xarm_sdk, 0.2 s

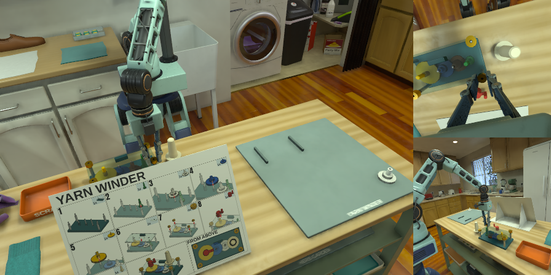R 494 -87 88, 0 0 -100, -7 100 0, 23. Base. Camera 1272 -154 740, -75 25 -61, 36 93 -6
arm.set_servo_cartesian([494.1, -86.6, 88.3, -179.9, -0.1, -175.7])
arm.set_gripper_position(142)
base.move(0.0, 0.0, 0.0)

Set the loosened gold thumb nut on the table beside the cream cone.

arm.set_servo_cartesian([494.1, -86.5, 88.2, -179.9, 0.0, -148.6])
arm.set_gripper_position(83)
base.move(-0.1, -0.1, 0.0)
